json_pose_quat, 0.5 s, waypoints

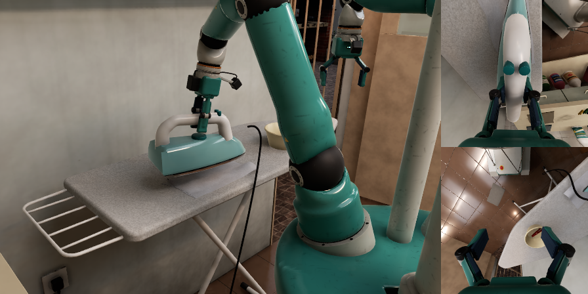R 435 58 1139, 0 0 -100, 0 100 0, 96. L 322 455 1050, -9 16 -98, -87 -49 0, 28. Camera -657 382 1386, 93 1 -38, 2 -100 2
{"right": {"position": [0.435, 0.058, 1.139], "rotation": [0.001, 0.000, -1.000, 0.001], "gripper": 0.096}, "left": {"position": [0.322, 0.455, 1.050], "rotation": [0.045, -0.860, 0.501, 0.081], "gripper": 0.028}}

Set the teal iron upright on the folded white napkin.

{"right": {"position": [0.435, 0.057, 1.139], "rotation": [0.000, 0.000, -1.000, 0.000]}, "left": {"position": [0.332, 0.435, 1.031], "rotation": [0.040, -0.878, 0.471, 0.080], "gripper": 0.000}}
